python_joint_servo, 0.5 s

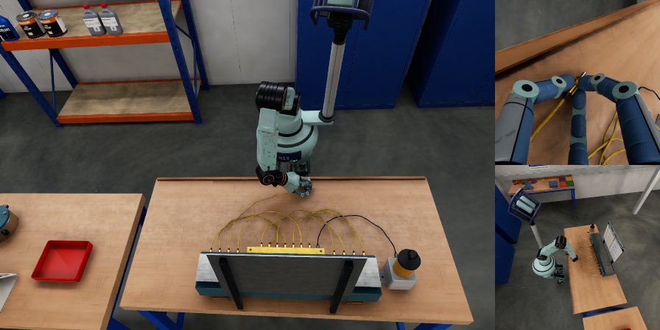R joints 14 33 126 -124 -59 73, 313 91 19, -16 75 -64, 78 50 38, 8, tips 0 -13 146, 9 5 144, -11 8 146. Torso joints 280. Base. Camera 1204 -18 1310, -62 -11 -78, -6 99 -10
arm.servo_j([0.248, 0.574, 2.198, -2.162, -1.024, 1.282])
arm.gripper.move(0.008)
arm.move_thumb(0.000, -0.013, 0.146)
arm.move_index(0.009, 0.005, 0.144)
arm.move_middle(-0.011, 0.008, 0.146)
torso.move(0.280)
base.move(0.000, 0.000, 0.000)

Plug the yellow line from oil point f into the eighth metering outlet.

arm.servo_j([0.400, 0.529, 2.353, -2.146, -1.076, 1.155])
arm.gripper.move(0.006)
arm.move_thumb(0.000, -0.011, 0.145)
arm.move_index(0.010, 0.006, 0.144)
arm.move_middle(-0.009, 0.005, 0.145)
